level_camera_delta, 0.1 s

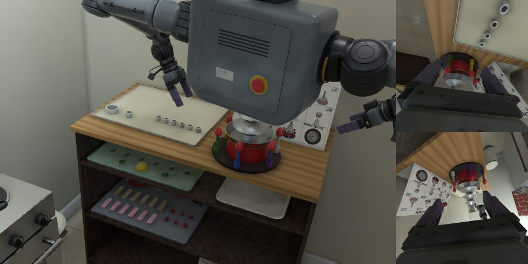R 542 591 1178, -58 64 50, -65 0 -76, 94. L -7 675 1478, 46 87 -18, 35 0 94, 94. Base. Camera 861, 4 49 87, 100 -7 0

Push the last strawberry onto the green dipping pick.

R500500500 L493497509499503496500 B500500500
